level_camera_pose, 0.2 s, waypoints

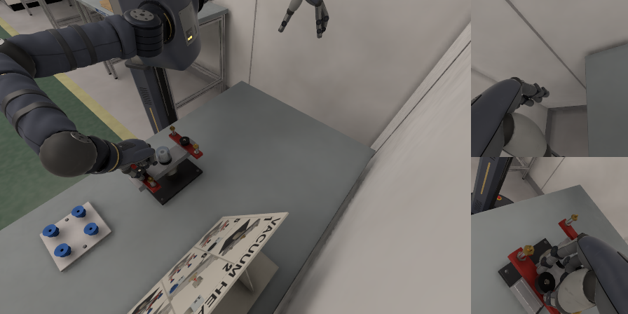R -236 470 320, 0 100 0, 34 0 94, 6, tips 3 32 124, 28 61 126, 6 45 69, -10 42 62, -21 40 56. L 209 274 717, 0 100 0, -97 0 23, 96, tips 15 12 123, 21 -106 124, 4 -106 125, -13 -107 122, -28 -104 102. Base. Camera 587, 2 78 62, 100 -3 0
R441618330500600500534500594006t500500500i500500500m500500500r500500500l500500500 L552569429500600500403500523096t500500500i500500500m500500500r500500500l500500500 B500500500

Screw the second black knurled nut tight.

R441618330500600500534500594000t512507498i494491496
